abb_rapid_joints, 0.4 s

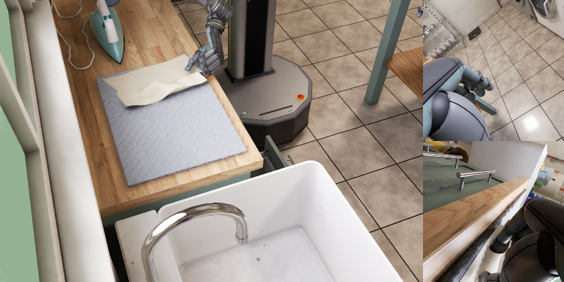R joints -7 12 110 -34 -52 -35, 525 -508 890, 22 -90 -37, 94 30 -18, 14, tips 18 33 148, 18 78 149, 8 52 88, -12 48 78, -25 47 71. L joints 32 13 96 9 -91 10, 729 266 1005, 0 0 -100, -100 0 0, 114, tips 18 13 147, 25 -124 148, 5 -124 149, -15 -125 145, -33 -123 122. Torso joints 869. Camera 1721 -848 1879, -64 21 -73, 34 94 -3
T_ROB_R: MoveAbsJ [-7.1,12.0,109.5,-33.9,-51.7,-34.6], vmax, fine, tool0;
T_ROB_R: g_MoveTo 13.6;
T_ROB_R: Set_thumb [18.2,33.4,148.0];
T_ROB_R: Set_index [18.4,77.7,149.1];
T_ROB_R: Set_middle [7.6,52.0,87.9];
T_ROB_R: Set_ring [-12.1,48.1,78.3];
T_ROB_R: Set_little [-25.3,46.9,70.9];
T_ROB_L: MoveAbsJ [32.4,12.9,96.4,9.3,-90.6,10.2], vmax, fine, tool0;
T_ROB_L: g_MoveTo 114.2;
T_ROB_L: Set_thumb [17.9,12.6,147.0];
T_ROB_L: Set_index [25.1,-124.1,148.4];
T_ROB_L: Set_middle [4.8,-124.5,149.1];
T_ROB_L: Set_ring [-14.9,-125.3,144.6];
T_ROB_L: Set_little [-33.4,-122.9,122.4];
Set_torso [868.6];

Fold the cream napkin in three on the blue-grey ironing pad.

T_ROB_R: MoveAbsJ [-9.1,11.8,111.3,-33.9,-51.4,-34.7], vmax, fine, tool0;
T_ROB_R: g_MoveTo 13.9;
T_ROB_R: Set_thumb [18.2,33.5,148.0];
T_ROB_R: Set_index [18.1,78.1,149.0];
T_ROB_R: Set_middle [7.6,52.1,88.1];
T_ROB_R: Set_ring [-12.1,48.1,78.4];
T_ROB_R: Set_little [-24.9,46.9,70.9];
